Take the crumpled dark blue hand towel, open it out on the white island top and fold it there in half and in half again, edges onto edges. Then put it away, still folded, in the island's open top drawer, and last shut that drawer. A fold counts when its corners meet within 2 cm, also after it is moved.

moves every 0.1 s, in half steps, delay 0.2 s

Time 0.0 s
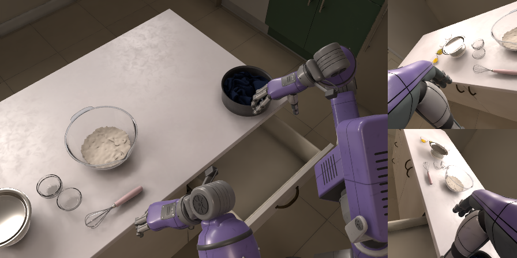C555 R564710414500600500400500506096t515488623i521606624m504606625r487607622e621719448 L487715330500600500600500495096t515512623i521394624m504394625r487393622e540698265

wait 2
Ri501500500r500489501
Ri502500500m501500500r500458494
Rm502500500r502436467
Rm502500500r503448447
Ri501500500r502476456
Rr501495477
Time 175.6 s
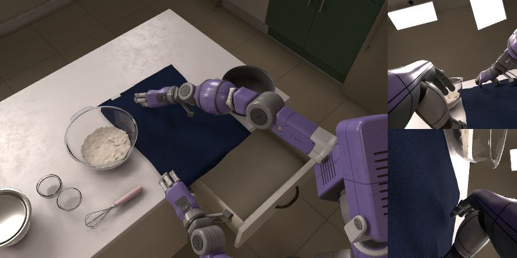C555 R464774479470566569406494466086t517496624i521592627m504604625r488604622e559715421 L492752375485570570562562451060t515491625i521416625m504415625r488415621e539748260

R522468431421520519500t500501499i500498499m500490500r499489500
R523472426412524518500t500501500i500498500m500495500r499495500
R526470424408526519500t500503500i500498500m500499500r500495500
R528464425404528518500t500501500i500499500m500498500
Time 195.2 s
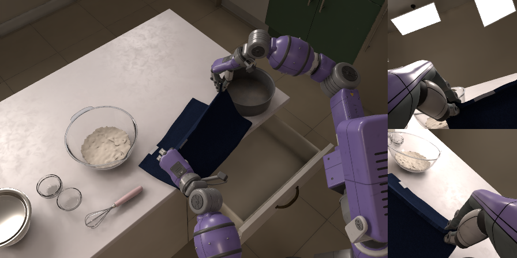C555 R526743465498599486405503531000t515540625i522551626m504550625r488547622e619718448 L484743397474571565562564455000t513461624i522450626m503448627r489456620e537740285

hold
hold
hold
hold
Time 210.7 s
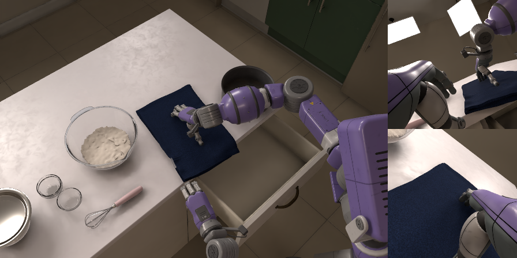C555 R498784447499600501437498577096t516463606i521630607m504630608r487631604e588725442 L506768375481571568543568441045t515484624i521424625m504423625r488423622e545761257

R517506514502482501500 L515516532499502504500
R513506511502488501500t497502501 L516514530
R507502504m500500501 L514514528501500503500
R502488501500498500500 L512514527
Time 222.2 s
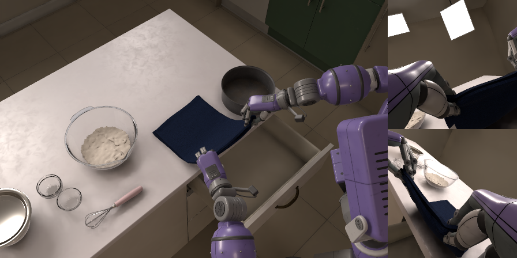C555 R550747430473596495406475523000t516538625i523553627m503552626r487547622e660696429 L517747398493572569544564437001t514462626i520446627m505446626r488451620e538747277

R508450494493500487500 L501450490
R506462494497500491500 L498464493499498497500
R505480497 L497480495
hold
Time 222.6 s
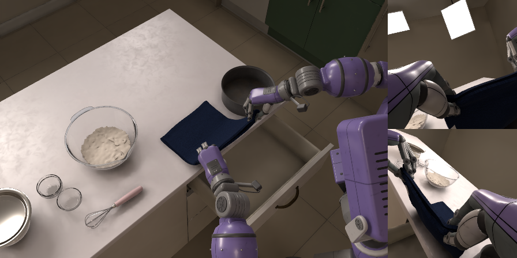C555 R552738429481598491404483524000t516538625i523553627m503552626r487547622e659694429 L518738396496573568546562437001t514462626i520446627m505446626r488451620e536740276

hold
hold
hold
hold
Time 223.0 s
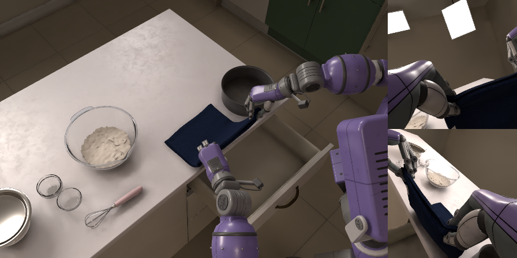C555 R552735428483598490404485524000t516538625i523553627m503552626r487547622e659694429 L518735396496573568547561436001t514462626i520446627m505446626r488451620e536738276

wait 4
R502492501 L495490496
R502484501 L495480494
R504480501 L497476495
R504482501 L497480495
R504488501 L497488497
R501498503 L495498496
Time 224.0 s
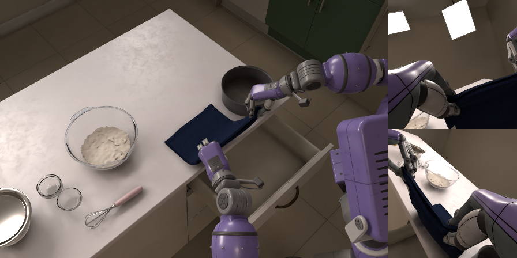C555 R552733428483598490404485524000t516538625i523553627m503552626r487547622e659694429 L518733396496573568547561436001t514462626i520446627m505446626r488451620e535736276

R501514504501502498500 L494514498
R498532508 L493530502
R494542511501502498500 L491540503
R493544515501502498500 L488542505
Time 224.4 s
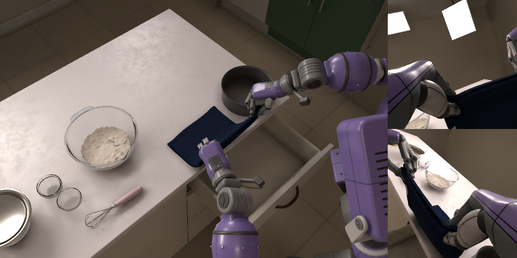C555 R552732428483598490404486525000t516538625i523553627m503552626r487547622e659693429 L518732396496573568547561436001t514462626i520446627m505446626r488451620e535736276

R493540517499504497500 L487542507
R491536516499504497500 L487538508501498503500
R490536518499504496500 L486536510
R487534521499504496500 L483534514501498503500
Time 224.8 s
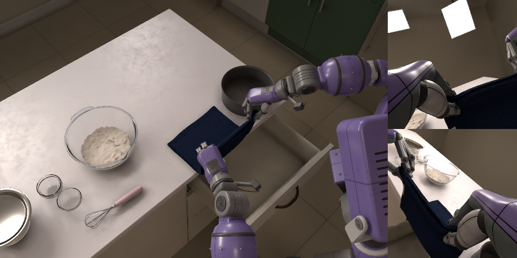C555 R551741430483598490405487527000t516538625i523553627m503552626r487547622e657693430 L517741397496573568547561436001t514462626i520446627m505446626r488451620e536741277

R484530524499506496500 L480530517499498502500
R481528526500506494500 L477526520499496504500
R478522529500506494500 L474522523
R478518531500506494500 L471518524501498503500
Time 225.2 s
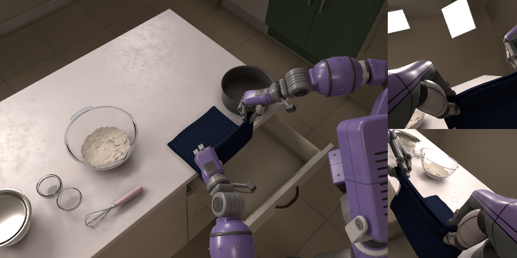C555 R548747434485598489405489530000t516538625i523553627m503552626r487547622e653693433 L515748400495573569546563437001t514462626i520446627m505446626r488451620e537746280

R475516534500506494500 L471514526501498503500
R473516533500506494500 L468516528501498504500e501488530
R475516532499506496500 L471516526501498504500e499482529
R476518530499506496500 L471516524501496504500e499480529
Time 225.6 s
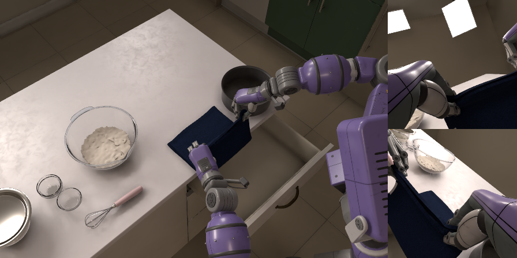C555 R543751439489599489406493533000t516538625i523553627m503552626r487547622e646695437 L510752406493572569546564438001t514462626i520446627m505446626r488451620e538746285

R476520530499506496500 L472518523501496504500e502482528
R476522530497508495500 L471520524501496504500e505490531
R476522530497508495500 L469522524501496504500
R478520529500506494500 L473520521501496504500
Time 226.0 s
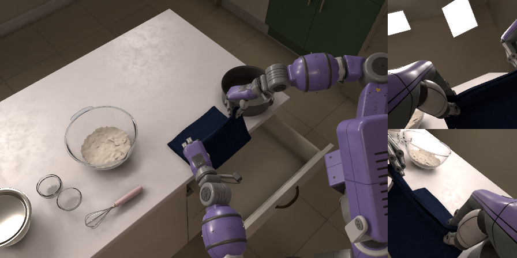C555 R538755445492599488407496537000t516538625i523553627m503552626r487547622e639698440 L505755412490572569545565439001t514462626i520446627m505446626r488451620e538742291

R486512519501504496500 L481510513
hold
R501500503
hold
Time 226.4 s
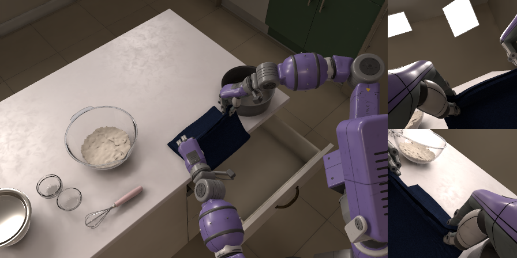C555 R533759450494599487409500541000t516538625i523553627m503552626r487547622e633702443 L501759416487571569544567440001t514462626i520446627m505446626r488451620e540742297

hold
hold
R494506511499502497500 L490504505
R488510519497504495500 L484508512501498503500
R482514524498504493500 L481510515
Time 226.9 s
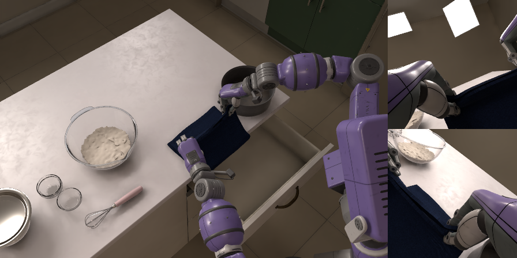C555 R533759450494599487409500541000t516538625i523553627m503552626r487547622e633702443 L500759416487571569544567440001t514462626i520446627m505446626r488451620e540742298

R482514524 L481510515
R483514522499502496500 L481510515499498502500
R485516522497504495500 L483510515501498504500
R485518520498504493500 L481512513
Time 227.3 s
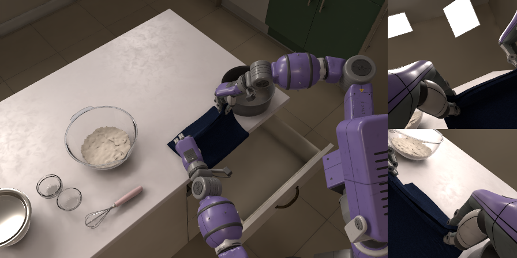C555 R530761454497599486410503543000t516538625i523553627m503552626r487547622e629706445 L498761420486570570544567441001t514462626i520446627m505446626r488451620e541741302

R483520520 L481514513501498503500
R483520520499502496500 L481514513501496503500
R486520519499502496500 L484512512499496504500
R492512512 L487508507
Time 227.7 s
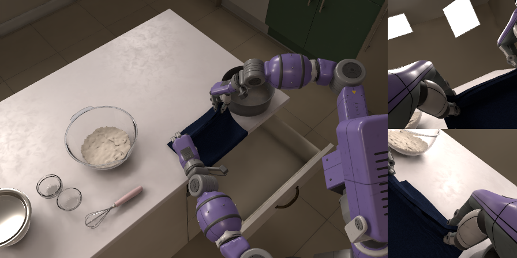C555 R527764458500599484411507545000t516538625i523553626m503552626r487547622e623712447 L495763423484570570543569442001t514462626i520446627m505446626r488451620e544739309

hold
R501500503
hold
hold
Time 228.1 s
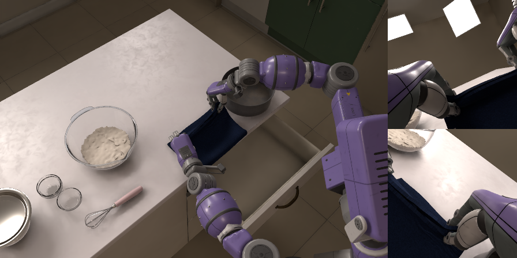C555 R525767460501599484411509546000t516538625i523553626m503552626r487547622e620716448 L493765425483570570543569442001t514462626i520446627m505446626r488451620e546738313

R499508504499502497500 L494504498
R496514507497502495500 L494508498502500501500
R495518509497502495500 L494510498
R495518509499502496500 L494510498501500503500
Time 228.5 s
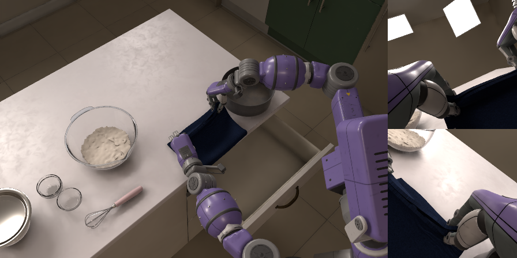C555 R524767460501599484412509546000t516538625i523553626m503552626r487547622e620717448 L493766425482570570543569442001t514462626i520446627m505446626r488451620e546738313

R496516507499502496500 L494510498
R496518507 L496510499
R496520505499500497500 L496510499
R498518506499500496500 L495510496499498502500
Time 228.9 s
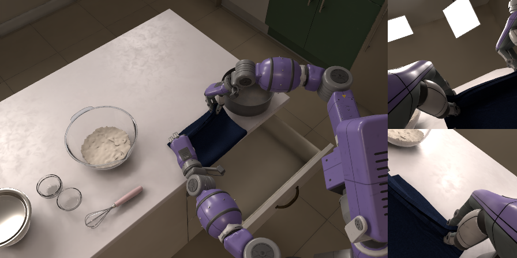C555 R523771461504598482413512547000t516538625i523553626m503552626r487547622e617721448 L493768425482569571542570442001t514461626i520446627m505446626r488451620e547739315

R499512504
hold
hold
hold
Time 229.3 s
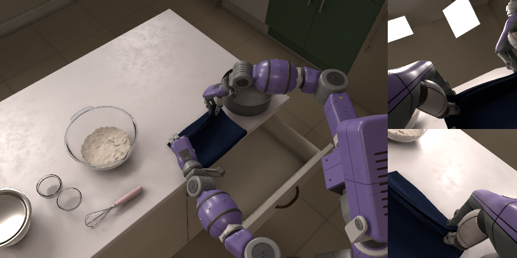C555 R522774462506598481413514547000t516538625i523553626m503552626r487547622e615724448 L493770425481568570541571442001t514461626i520446627m505446626r488451620e548741315

hold
R499500504t502523490i496484493m501494496r500503501 L496502499
R496498505t500505497i498501499m501508500r500509501 L497504497
R496498507t500484500i499520500m501518500r499526501 L497504497
R496498505t501476500i502524499m501522500r499530501 L495504496499498502500
R494496505t500473500i501523498m500517499r501520499
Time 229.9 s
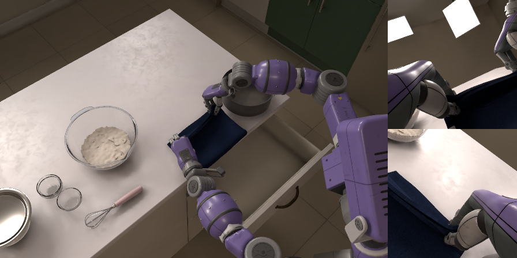C555 R522774462506598481413514547001t514538624i519554626m504553626r487550622e615725448 L493770425481568570541571442001t514461626i520446627m505446626r488451620e548741315

R492496504t500486500i500512499m500513500r501510498 L500504500
R492498504t500496500r501504499 L502504501
R493496502m500504500 L502506501
R492486504r500501500
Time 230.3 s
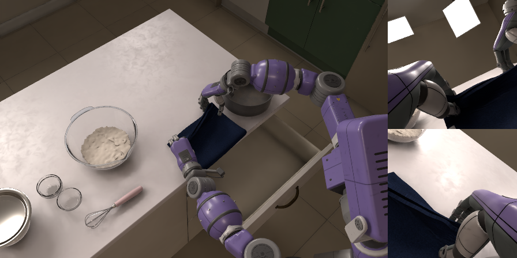C555 R521773463506598481413514547049t515513624i521579625m504576625r488577622e613727448 L492771425480569570541571443001t514461626i520446627m505446626r488451620e548742315

R492476504
R492466504
R495458503
R498450499
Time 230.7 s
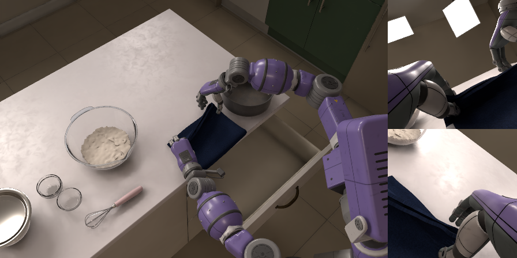C555 R519771464506598481413514547051t515514625i521580625m504580625r488580622e611730448 L492772425480569570541571443001t514461626i520446627m505446626r488451620e549743315

R503448499
R503464499
hold
hold
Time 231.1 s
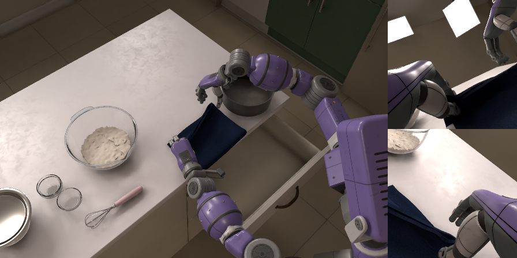C555 R519761464506598481413514547051t515514625i521580625m504580625r488580622e608731447 L492772425480569570541571443001t514461626i520446627m505446626r488451620e549743315

hold
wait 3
L500498500t504473489i499516493m500507496r500498501
L500494500t502492496i501498500m499495499r499490502
L500492500t502514499i501485500m499484500r499479502
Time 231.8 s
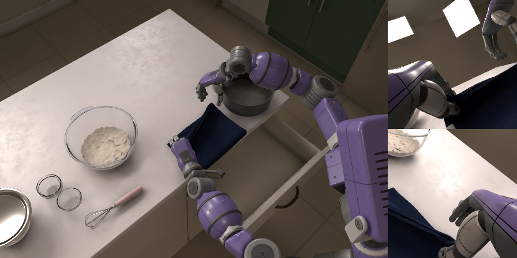C555 R519759464506598481413514547051t515514625i521580625m504580625r488580622e607731447 L492772425480569570541571443001t514461626i520446627m505446626r488451620e549743315

L500492500t502523499i502480499m500480499r500475501
L500492500t501526499i501479498m500481499r500482500
L500490500t500514500i500488498m500490499r500490499
L500490500t500504500i500496499
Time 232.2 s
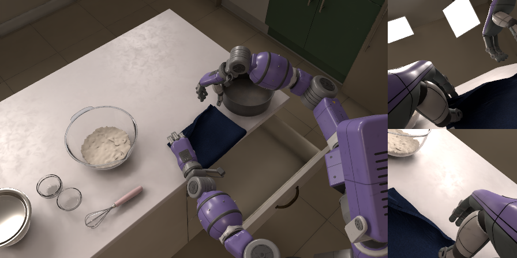C555 R519759464506598481413514547051t515514625i521580625m504580625r488580622e607731447 L492770425480569570541571443031t515475625i521430626m504429626r488429622e548742315

L500488500
L500484500
L500478500i500501500
L501472498
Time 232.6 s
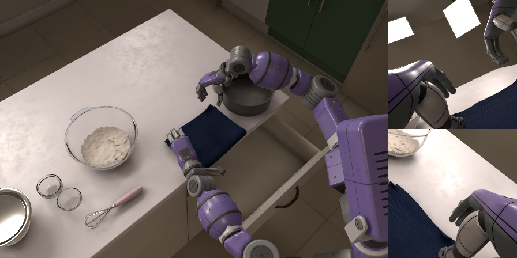C555 R519759464506598481413514547051t515514625i521580625m504580625r488580622e607731447 L492768425480569570541571443046t515484624i521423625m504423625r487423621e547741314

L504466495
L507456490
L514450483
L522450478e479506454
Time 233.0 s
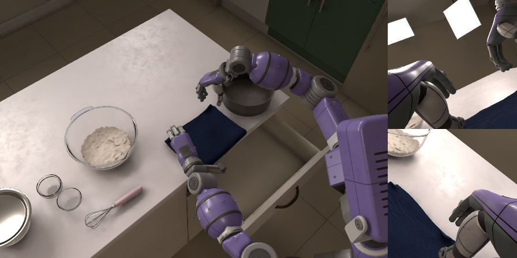C555 R519759464506598481413514547051t515514625i521580625m504580625r488580622e607731447 L493762424480569570541571442046t515483624i521423625m504423625r487422621e546739312

L525456472e480506452
L517474480
L506492494500500500500
L502500501
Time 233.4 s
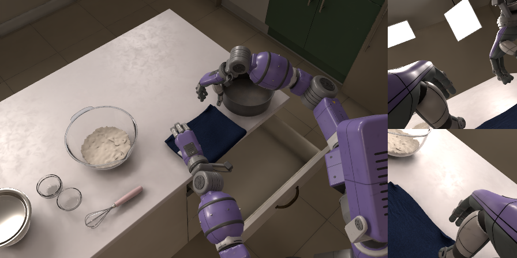C555 R519759464506598481413514547051t515514625i521580625m504580625r488580622e607731447 L497752420480569570541571443045t515483624i521423625m504423625r487422621e541740303

hold
hold
R490500478502486501500t500497500i500502500m500503500r500503500 L493502481500502500500
R480502458504470501500t500493500i500507500m500507500r500508500 L485502460500506500500
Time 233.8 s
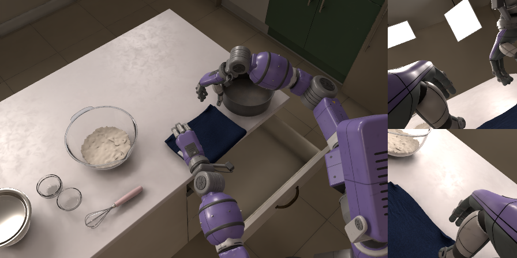C555 R519759464506598481413514547051t515514625i521580625m504580625r488580622e607731447 L497752419480569570541571443045t515483624i521423625m504423625r487422621e541740301

R473502445504462499500 L479502447500506500500
R476500444504462499500 L481504448500508500500
R475502446504462499500 L486506452500508500500
R476502449503464499500 L483504453500508500500
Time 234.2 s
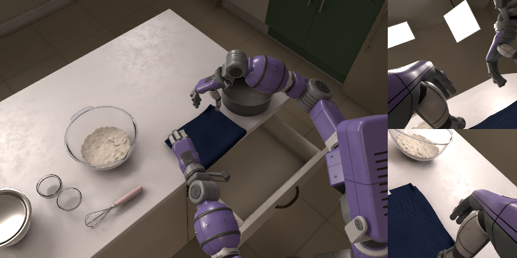C555 R515759456509598485405513529063t515508625i521586625m504586625r488587622e604733447 L495752411482569571539571441045t515483624i521423625m504423625r487422621e538738295

R476504449503464499500 L483506453500508500500
R476504449504464499500 L480508452498506499500
R475506446504462499500 L481512454498508499500
R476510449504462499500 L480514456500512500500
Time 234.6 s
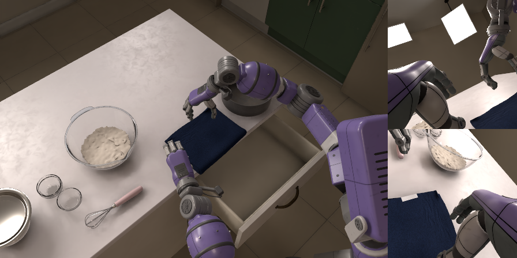C555 R510760445513599491401513503064t515507625i521587625m504587625r488587622e597737444 L491753402486568572536571439045t515483624i521423625m504423625r487422621e536731286

R476512450504464499500 L476516457500514500500
R476514450504464501500 L475518459501512498500
R476516449504464501500 L475520459498512499500
R476518449504464501500 L475524459498512499500
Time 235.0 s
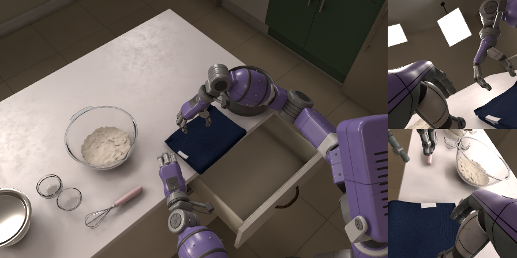C555 R505762435515599498404514477064t515507625i521587625m504587625r488587622e589740441 L487756392491568572531571437045t515483624i521423625m504423625r487422621e535723282

R476518449504462501500 L475522459500514500500
R476518449504462501500 L475524461500514500500
R476518450504464501500 L475522461500512500500
R477516453504466501500 L478522464500512500500
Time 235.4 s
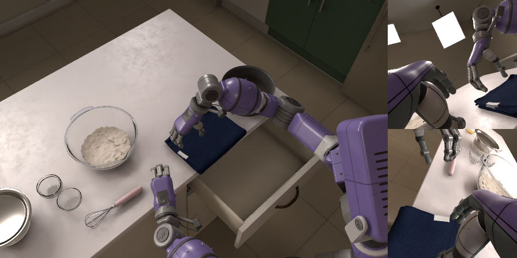C555 R500766424514599505413515453064t515507625i521587625m504587625r488587622e582743437 L482761384498568573525571434045t515483624i521423625m504423625r487422621e535722283

R486512470503478499500 L487514475
hold
R500500500
hold
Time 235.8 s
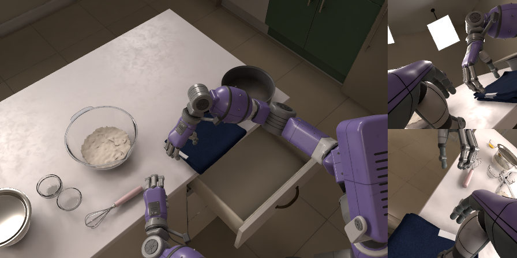C555 R497769417512599510424516437064t515507625i521587625m504587625r488587622e575745432 L478764377503568573520571433045t515483624i521423625m504423625r487422621e535727286

Re505492506
Re509482511
Re514468517
Re513460519
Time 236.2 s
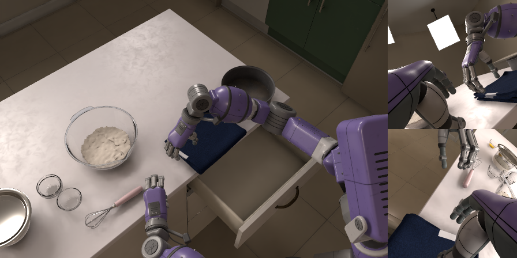C555 R497769417512599510424516437064t515507625i521587625m504587625r488587622e575744432 L478764377503568573520571432045t515483624i521423625m504423625r487422621e535727285

Re514462517
Re508464513
Re507464511
Re510466509
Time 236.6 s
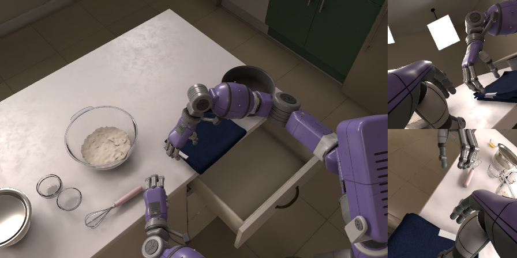C555 R497768417512599510424516437064t515507625i521587625m504587625r488587622e577737436 L479764378503569573520571432045t515483624i521423625m504423625r487422621e535727285

Re508470507
Re506468506
Re505464506
hold
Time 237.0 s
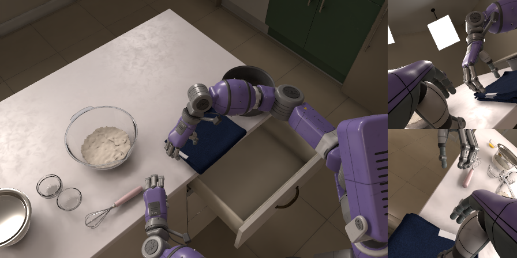C555 R497768417512599510424516437064t515507625i521587625m504587625r488587622e579730438 L478764377503568573520571433045t515483624i521423625m504423625r487422621e535727285

hold
hold
hold
R498522499499500502500
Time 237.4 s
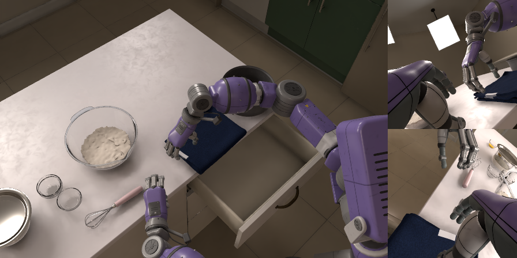C555 R497768417512599510424516437064t515507625i521587625m504587625r488587622e580726438 L479764378503568573520571433045t515483624i521423625m504423625r487422621e535727285

R497542497
R499548497
R498538499
R500530500
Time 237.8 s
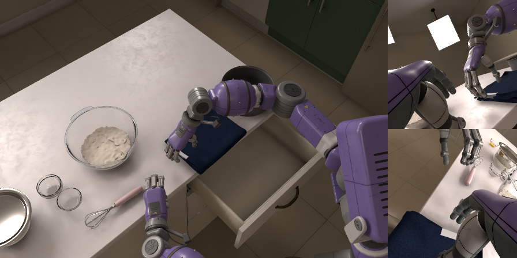C555 R496774416512599510424515437064t515507625i521587625m504587625r488587622e580727438 L478764378503568573520571432045t515483624i521423625m504423625r487422621e535727285

R500524500 L500500500
R500514500
hold
hold
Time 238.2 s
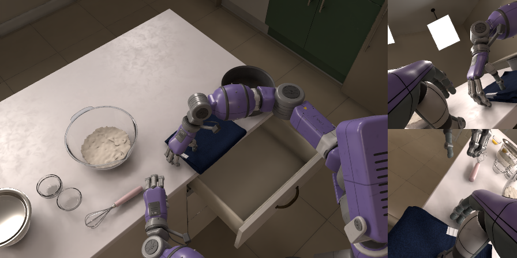C555 R496779416511599509424515437065t515507624i521586625m504587625r488587622e580730438 L478764377503568573520571433045t515483624i521423625m504423625r487422621e535727285

R501506503503500497500t500504500i500497500m500497500r500497500
R503506503506500494500t500506500i500495500m500495500r500495500
R505506506506500494500r500495500
R506508506504500493500t500505500i500495500m500495500r500495500
R508508507504500495500t500504500i500495500m500495500r500495500
